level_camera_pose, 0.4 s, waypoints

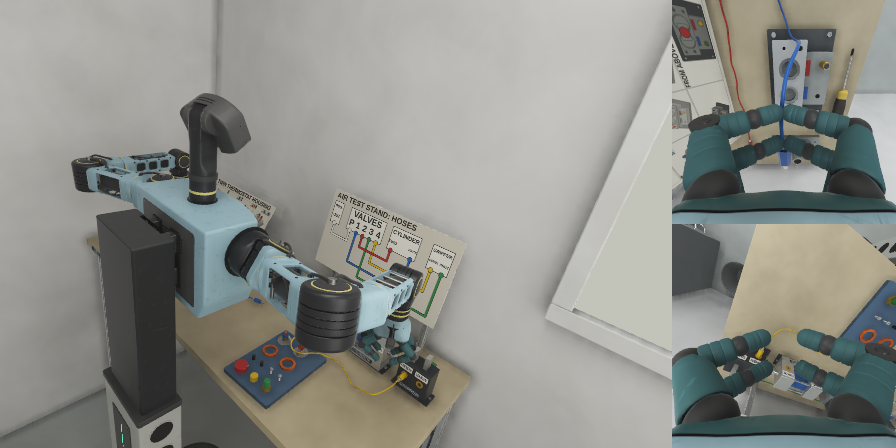R 214 635 709, 0 100 0, -98 0 22, 22, tips 19 -19 109, 19 19 109, -19 19 109, -19 -19 109. L -517 638 1372, -1 100 0, -67 0 -74, 0, tips 19 6 110, 19 -8 110, -19 -7 110, -19 7 110. Base. Camera 856, 6 39 92, 99 -15 0
R554659427500600500402500522022t500500500i500500500m500500500r500500500 L371660593499600500433500426000t500500500i500500500m500500500r500500500 B500500500

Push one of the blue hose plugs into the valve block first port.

Ri500501500 L395660586500600500413500450000t500496498i500506496m500506496r500495497
